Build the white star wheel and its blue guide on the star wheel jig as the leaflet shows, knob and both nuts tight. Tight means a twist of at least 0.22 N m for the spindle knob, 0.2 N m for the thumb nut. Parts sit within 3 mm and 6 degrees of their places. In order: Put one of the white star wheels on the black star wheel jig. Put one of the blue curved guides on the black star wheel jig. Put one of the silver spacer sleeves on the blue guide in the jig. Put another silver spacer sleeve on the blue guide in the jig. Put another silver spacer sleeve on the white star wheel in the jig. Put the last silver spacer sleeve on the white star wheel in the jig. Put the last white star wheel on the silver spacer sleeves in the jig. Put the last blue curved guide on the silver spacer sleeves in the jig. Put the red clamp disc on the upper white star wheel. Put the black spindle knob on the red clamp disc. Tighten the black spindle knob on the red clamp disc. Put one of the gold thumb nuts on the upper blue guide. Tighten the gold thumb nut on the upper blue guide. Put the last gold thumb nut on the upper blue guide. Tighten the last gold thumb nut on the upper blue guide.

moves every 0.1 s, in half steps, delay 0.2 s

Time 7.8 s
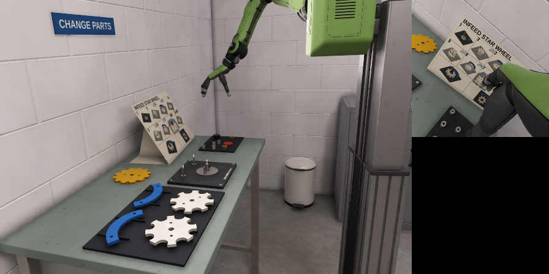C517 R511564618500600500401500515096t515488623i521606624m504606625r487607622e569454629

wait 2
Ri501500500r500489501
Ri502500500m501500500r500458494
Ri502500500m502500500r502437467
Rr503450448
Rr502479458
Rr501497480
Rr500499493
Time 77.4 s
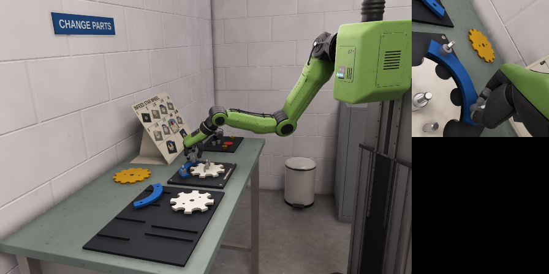C517 R482622563497596529400499492007t516531624i516560626m507545563r490543556e577590570

Rt500494500i500507500m500500502r500499502
Ri499506500m500498506r500499505
Rt499498500m500499504r500497506
Ri499502500m500500506r500498506
Rr500499505
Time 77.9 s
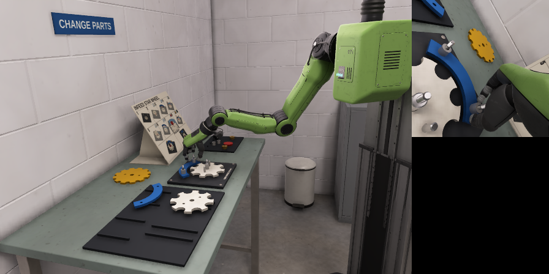C517 R482622563497596529400499492015t516525624i516566625m507544565r490542558e577590570

hold
R498498499m500500502
R500484500m499500502
R501464498502502501500r500500501
R502448508500506500500m500500502
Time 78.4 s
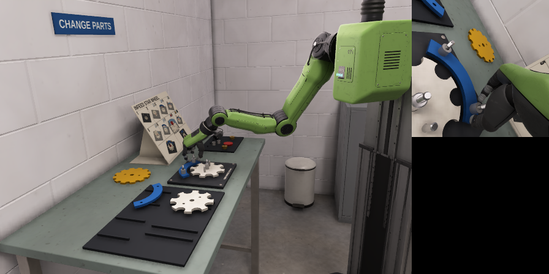C517 R482622563497596529400499492017t515525624i515569625m507544571r490540565e577590570

R504444521499514497500
R506456538500524493500
R507474555499532490500m500500501
R510492563497536489500
R513496565499536490500
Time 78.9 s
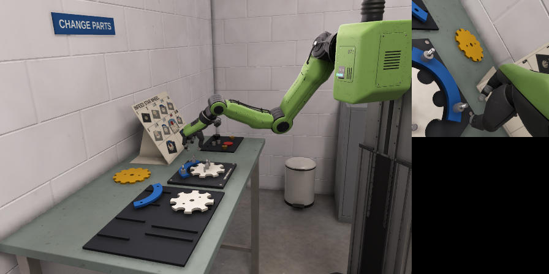C517 R483611567501596529400501502016t515525624i515569625m507544574r490540566e573587572

R515498566498536492500
R515500566500538493500
R516500567500538493500
R521498568501538494500
R523500569502538497500
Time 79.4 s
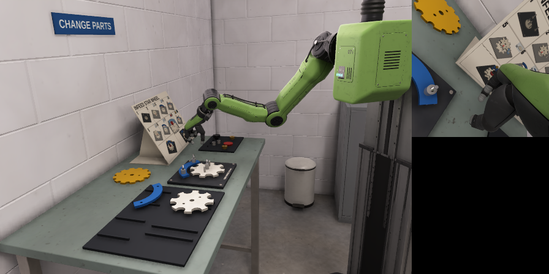C517 R487610584518595524407509535016t515525624i515569625m507544574r490540566e570582580

R523502569502538497500
R524502567504538498500
R524502562504538498500
R526502563504538498500
R523502564505536499500
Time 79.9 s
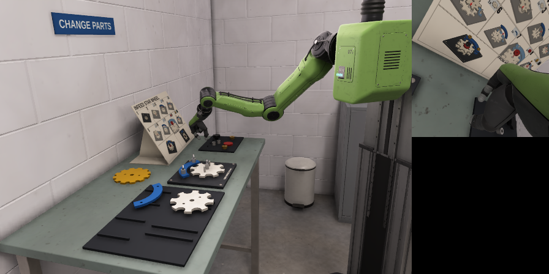C517 R493610601529594517425512565016t515525624i515569625m507544574r490540566e569577587

R526502563504536500500
R528504563506538501500
R530506559506538501500
R530504559508538502500
R530506557508536502500
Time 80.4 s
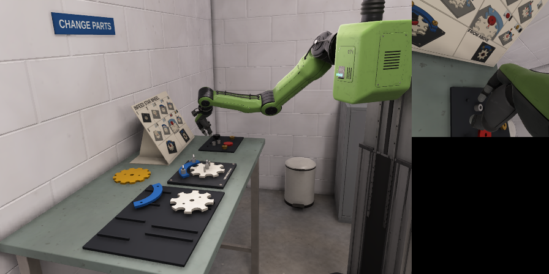C517 R499611617534594509451509587016t515525624i515569625m507544574r490540566e568572593

R532508556508536502500
R531512550508534502500
R530512548507532504500
R525518540507526504500
R521524531505520503500
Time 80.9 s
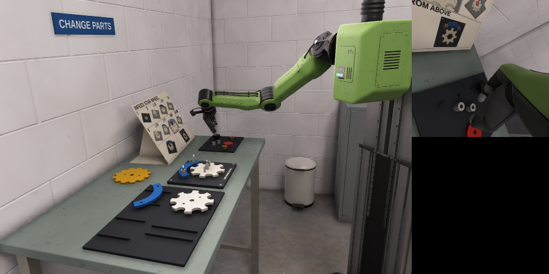C517 R507613631534594504482503598016t515525624i515569625m507544574r490540566e569569597

R514520520503514502500
R507510508
hold
hold
hold
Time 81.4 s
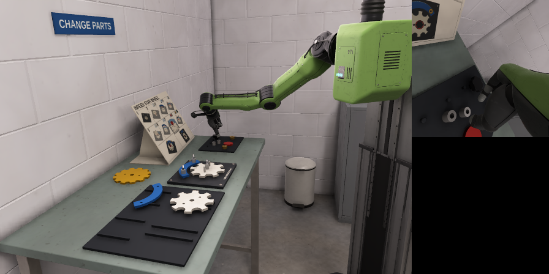C517 R511618638532595502499499600016t515525624i515569625m507544574r490540566e569568598

hold
hold
R499498502
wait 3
R504520498500498500500
R506538497
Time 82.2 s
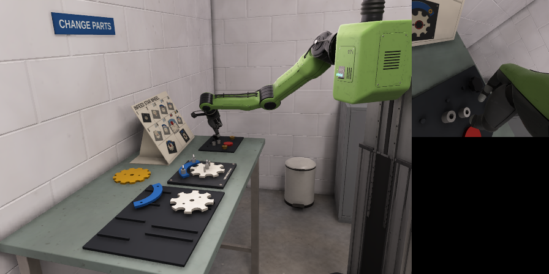C517 R511618638532595502498499600016t515525624i515569625m507544574r490540566e569568598

R506544497497498501500
R501534498
R501520498499500502500
hold
R500500500
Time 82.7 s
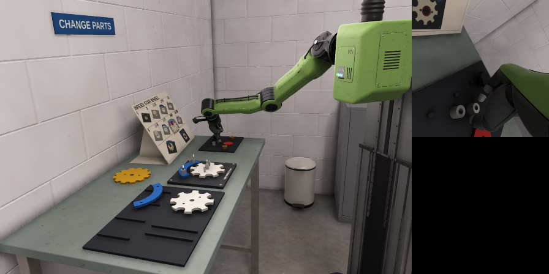C517 R512626638532595501497500600016t515525624i515569625m507544574r490540566e570570597

hold
Rt500505500i500497500
R498500499i501490500
R496500500t500505500i500493500
Rt500505500i500495500
R498494499500500500500t500504500i500498500
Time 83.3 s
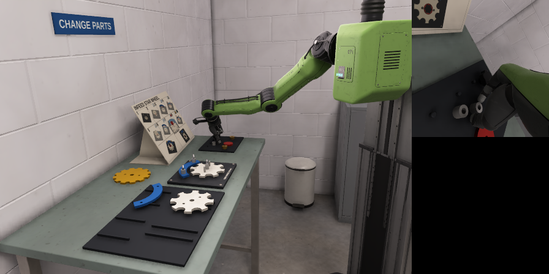C517 R512626638531595501497500600009t515529624i515563625m507544574r490540566e569570597

R499476497501500498500t500502499
R498454496502500497500t500505498i501492498m500500498r500501498
R492444482500492496500t501510497i502488496m500500497r500500497
R484444463497482494500t501511497i502488496m500500497r500500497
R479458449493474492500t501513497i502488496m500500497r500500497
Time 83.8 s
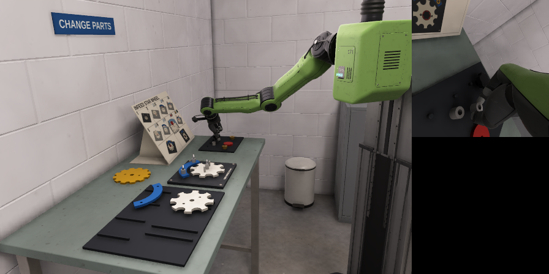C517 R511622637532595501497500600006t515532624i515561626m507544574r490540566e569569598

R475472439491468492500t501513496m500500497r500500497
R475484432490464494500m500500497r500500497
R476488430490462494500t501512496m500500497r500501497
R478492430490464494500
R478492430490464494500m500500497r500501497
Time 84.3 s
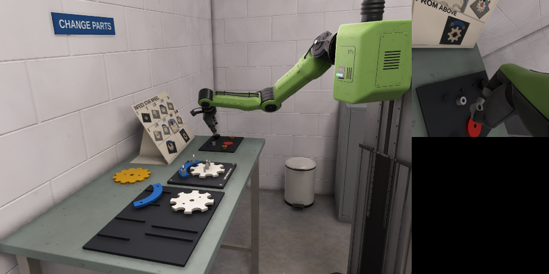C517 R506612624537593505473506596004t515533624i516560625m507544569r490540561e569570596

R478494430490464497500
R479496428490464497500m500500497r500501498
R483498425490462497500
R483496425492462498500
R485496426491462499500m500501498r500501499
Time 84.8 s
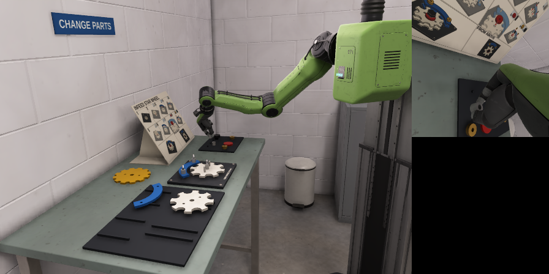C517 R501610605539592510441516579004t515533624i516560625m507544565r490542557e569576588

R488498426493464500500
R488498426493464500500
R489500427493462500500
R490500425495462501500
R494502427494462503500
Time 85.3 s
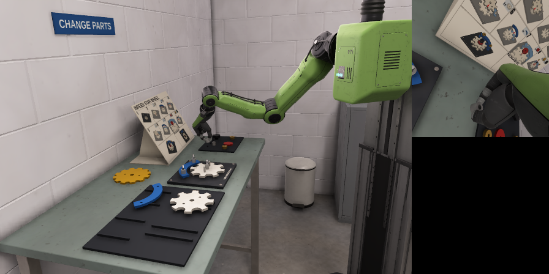C517 R497609588535592516420521556005t515533624i516560625m507545562r490543556e569580582

R495502428495462504500
R495502428495462504500
R497502426495462504500
R497502426496462507500
R497500429498464508500
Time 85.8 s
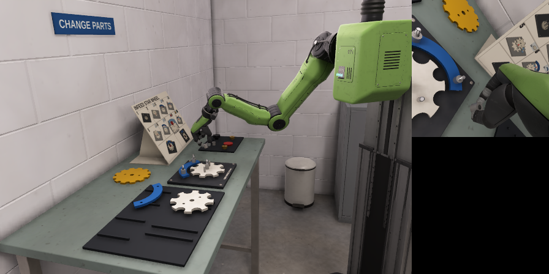C517 R495609570526594523405520524005t515533624i516560625m507545562r490543555e571586573

R501500431498464508500
R500498433498464511500
R500498433500464512500
R500500436500464512500
R502502437502464513500
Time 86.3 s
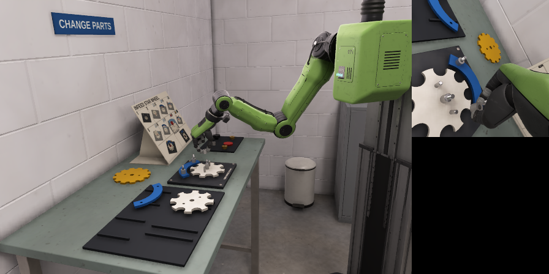C517 R494609551508596527402512487005t515533624i516560625m507545562r490543555e576592561

R503506444501468514500
R503510451502472513500
R504524465501482510500
R505534480500490504500
R502528492499496502500
